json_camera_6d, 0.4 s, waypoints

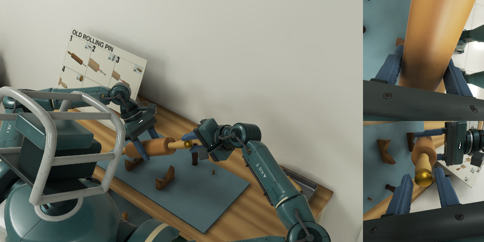R 25 63 1242, -63 13 76, -54 -78 -32, 33. L -92 95 1389, 45 86 24, -63 50 -60, 54. Base. Camera 1957, -1 -78 -63
{"right": {"position": [0.025, 0.063, 1.242], "rotation": [-0.553, 0.617, -0.560, -0.541, -0.777, -0.322], "gripper": 0.033}, "left": {"position": [-0.092, 0.095, 1.389], "rotation": [0.636, -0.122, -0.762, -0.626, 0.496, -0.602], "gripper": 0.054}, "base": [0.000, 0.000, 0.000]}

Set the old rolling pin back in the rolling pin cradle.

{"right": {"position": [0.024, 0.063, 1.241], "rotation": [0.049, 0.991, -0.125, -0.772, -0.042, -0.635], "gripper": 0.033}, "left": {"position": [-0.092, 0.094, 1.388], "rotation": [0.635, -0.124, -0.763, -0.626, 0.497, -0.601], "gripper": 0.044}, "base": [0.000, 0.000, 0.000]}
